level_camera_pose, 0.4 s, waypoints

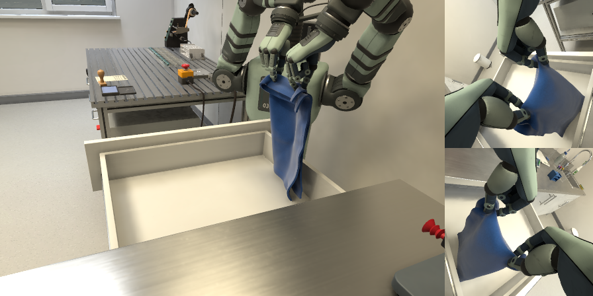R 139 172 727, 16 98 7, -66 16 -73, 0, tips 12 37 104, 13 51 105, 6 38 53, -8 36 47. L 178 173 645, 17 98 8, 98 -16 -6, 0, tips 13 -36 104, 13 -51 105, 6 -38 53, -8 -36 47. Camera 1221, 2 45 89, 100 -4 0
R535543432516598507434516427000t500500500i500500500m500500500r500500500 L544543411517598508598484494000t500500500i500500500m500500500r500500500

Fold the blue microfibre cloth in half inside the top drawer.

R522550427509600504433509427000t506536477i508465479 L531550406509600504599491494000t506466477i508535478
